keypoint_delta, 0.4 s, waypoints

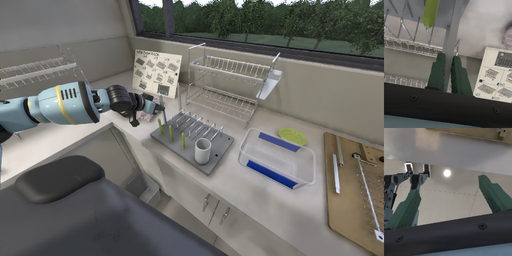R 456 246 -23, 0 100 0, 97 0 -26, 90. L -152 356 525, 48 61 63, -79 0 61, 11. Base. Head 26 43. Camera 1354, 0 68 73, 100 0 0

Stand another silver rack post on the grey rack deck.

R500500500 L501500500484502510511502489 B500500500
